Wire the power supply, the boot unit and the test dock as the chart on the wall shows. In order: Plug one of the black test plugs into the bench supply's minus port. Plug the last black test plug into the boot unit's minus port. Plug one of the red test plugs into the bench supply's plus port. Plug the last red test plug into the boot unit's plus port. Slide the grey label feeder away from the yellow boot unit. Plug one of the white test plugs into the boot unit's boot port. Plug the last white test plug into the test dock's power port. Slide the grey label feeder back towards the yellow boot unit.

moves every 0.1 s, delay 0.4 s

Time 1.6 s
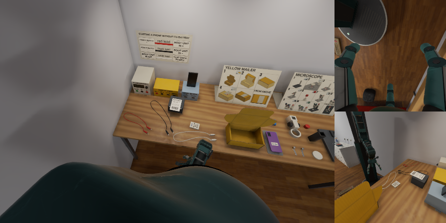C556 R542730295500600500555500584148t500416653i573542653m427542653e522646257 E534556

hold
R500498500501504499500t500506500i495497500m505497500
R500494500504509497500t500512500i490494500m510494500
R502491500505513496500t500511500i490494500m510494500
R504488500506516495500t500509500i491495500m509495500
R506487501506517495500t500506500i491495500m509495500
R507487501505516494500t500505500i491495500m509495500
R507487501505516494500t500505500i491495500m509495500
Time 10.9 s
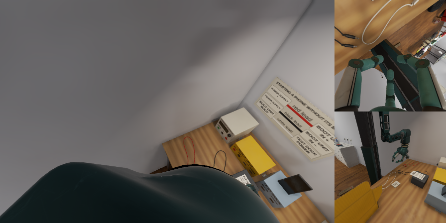C557 R562694238467580449457440433038t500473652i524514653m476514653e509648239 E534556

hold
hold
R500500499
hold
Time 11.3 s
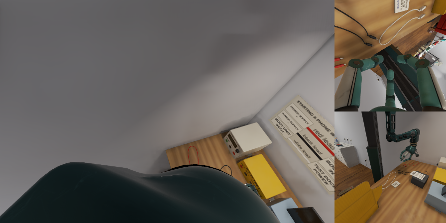C557 R561694237467579449457439433038t500473652i524514653m476514653e509648238 E534556

hold
hold
hold
hold
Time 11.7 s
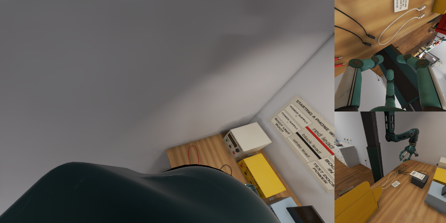C556 R562694238468580450457440432038t500473652i524514653m476514653e510648241 E534556

hold
R500502501
R500508501e500508500
R500516500e500517500
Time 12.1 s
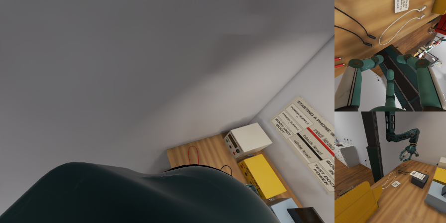C557 R562694237467580449457440433038t500473652i524514653m476514653e510648240 E534556

R500522499e500521500
R500526500e499521500
R500524500e500521500
R500521500e500521500
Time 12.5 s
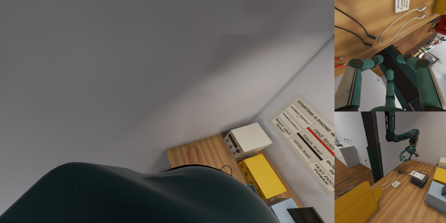C556 R562695237467580449457440433038t500473652i524514653m476514653e509648240 E534556

R500519500e500520500
R500520500e500520500
R500519500e500520500
R500513500e501520500
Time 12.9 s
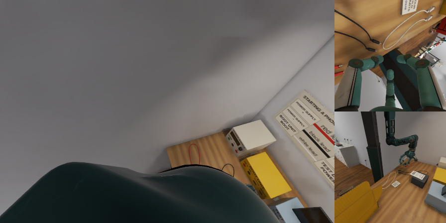C556 R562696237467580449457440433038t500473652i524514653m476514653e509648240 E534556

R500505500e501512500
hold
hold
R500501500
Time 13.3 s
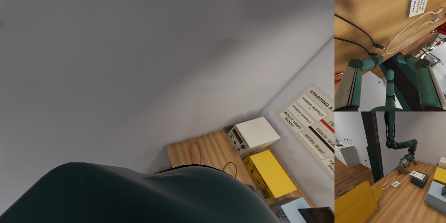C556 R562696237467580449457440433038t500473652i524514653m476514653e509648240 E534556

hold
E498500
E485501
E460503
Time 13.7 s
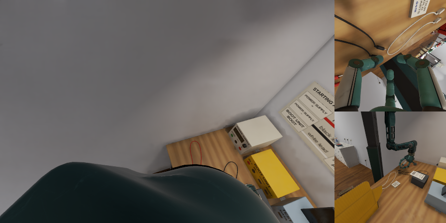C556 R562694237467580449457440433038t500473652i524514653m476514653e510648240 E534556

E428506
E397508
E372510
E356512
E349512
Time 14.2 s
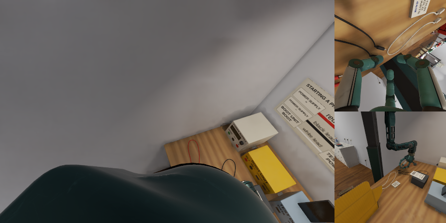C557 R561694241471580447461440430038t500473652i524514653m476514653e509648240 E530556

E353512
E368511
E392509
E423506
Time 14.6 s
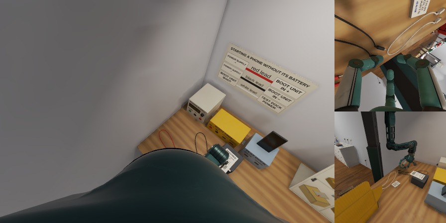C559 R549693267500580440500440420038t500473652i524514653m476514653e504647241 E501558

hold
hold
hold
hold
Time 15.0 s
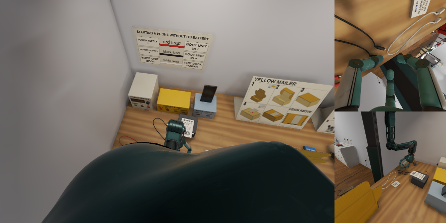C562 R520692287534580450545440434038t500473652i524514653m476514653e498646239 E467561

hold
hold
hold
Rt500509502i495497500m505497500
